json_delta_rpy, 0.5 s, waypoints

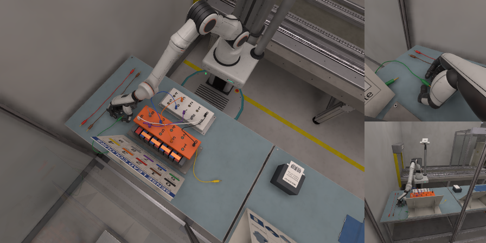R 753 -321 -1, 53 9 -84, 18 -98 0, 12, tips 24 43 154, 24 91 156, 9 61 105, -14 58 93, -30 55 85. Base. Camera 943 160 1113, -32 -14 -94, -53 85 5

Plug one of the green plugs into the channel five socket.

{"arm": {"position": {"x": -0.8, "y": 0.5, "z": -2.5}, "rotation": {"roll": 0.1, "pitch": 0.9, "yaw": -0.2}, "grip": 0.04, "thumb": {"thumb_x": 0.2, "thumb_y": 4.1, "thumb_z": -0.1}, "index": {"index_x": 1.0, "index_y": -4.9, "index_z": 0.0}, "middle": {"middle_x": -0.2, "middle_y": -0.1, "middle_z": 0.7}, "ring": {"ring_x": 0.0, "ring_y": 0.0, "ring_z": -0.5}, "little": {"little_x": 0.4, "little_y": -0.1, "little_z": 0.1}}, "base": {"forward": 0.1, "left": -0.3, "turn_left": 0.0}}
